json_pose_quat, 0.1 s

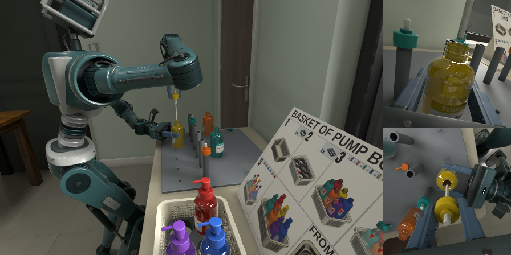R 335 -220 1061, 0 0 -100, -86 52 0, 31. L 339 -227 895, 52 -86 0, -86 -52 0, 54. Base. Camera -114 -1010 1241, 52 78 -34, 82 -57 -4
{"right": {"position": [0.335, -0.220, 1.061], "rotation": [0.000, 0.491, -0.871, 0.000], "gripper": 0.031}, "left": {"position": [0.339, -0.227, 0.895], "rotation": [0.347, 0.616, -0.349, 0.615], "gripper": 0.054}, "base": [0.000, 0.000, 0.000]}

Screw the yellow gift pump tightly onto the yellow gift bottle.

{"right": {"position": [0.334, -0.219, 1.037], "gripper": 0.026}, "left": {"rotation": [0.348, 0.616, -0.348, 0.615], "gripper": 0.044}}
